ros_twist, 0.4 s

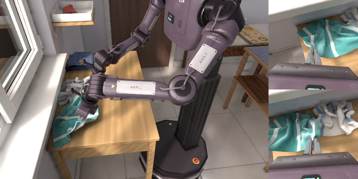R 545 -108 895, 40 -17 -90, -37 -93 1, 6. L 625 84 894, 34 -25 -91, -58 -81 0, 3. Base. Camera 633 753 1577, -29 -72 -64, -93 37 0

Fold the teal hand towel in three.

right_twist: {linear: {x: -0.047, y: -0.027, z: 0.119}, angular: {x: -0.09, y: -0.23, z: -0.13}}
right_gripper: {position: 0.008}
left_twist: {linear: {x: -0.019, y: -0.008, z: 0.117}, angular: {x: -0.12, y: -0.15, z: -0.05}}
left_gripper: {position: 0.000}
cmd_vel: {linear: {x: 0.000, y: 0.000}, angular: {z: 0.000}}
